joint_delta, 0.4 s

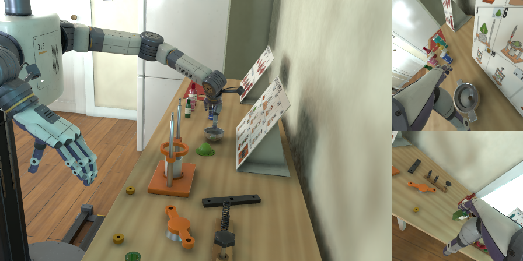R joints -12 59 50 123 72 -98 8, 384 -485 270, 0 0 -100, 100 0 0, 96, tips 15 -12 123, 21 106 124, 4 106 125, -13 107 122, -28 104 102. L joints 82 34 -101 64 60 -94 124, 649 361 80, 0 0 -100, 0 -100 0, 96, tips 15 36 107, 21 -130 107, 4 -129 109, -13 -122 110, -31 -118 91. Torso joints 684. Base. Camera 686 -1105 636, -7 92 -38, 99 10 7

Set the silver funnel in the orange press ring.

L486493500485496510506500t500493505i500504503m500502501r500494497l501495495 B500500500
